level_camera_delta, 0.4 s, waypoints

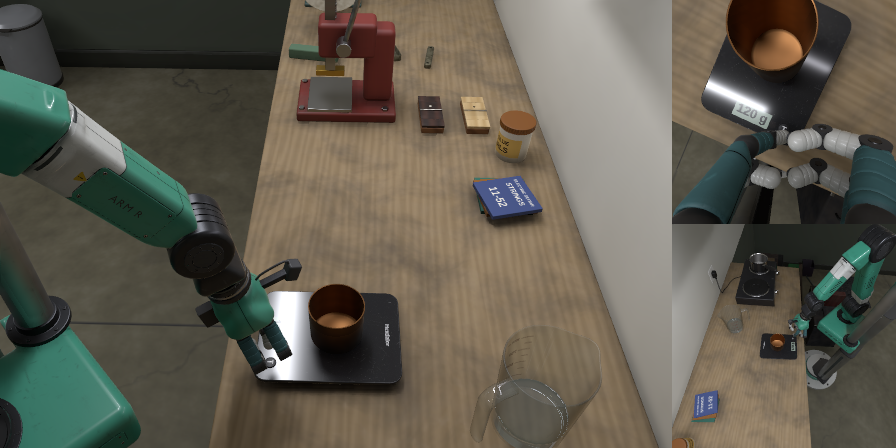R -96 728 512, 23 97 11, 42 0 -91, 0, tips 0 0 146, 18 11 108, -18 11 108, -18 -11 108. Camera 799, 0 69 72, 100 0 0

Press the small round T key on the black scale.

R499527500500498500500t500499500i500500500m500500500r500500500
